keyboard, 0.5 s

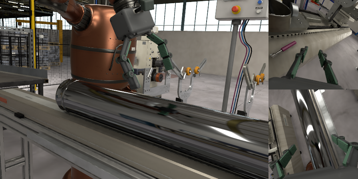R 58 81 584, 43 90 -5, -64 27 -72, 138. L 226 562 1568, 85 53 -2, 11 -22 -97, 47. Camera 1115, 1 19 98, 100 -6 0

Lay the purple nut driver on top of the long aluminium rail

L> a32 r10 w72 i9 q4 j2
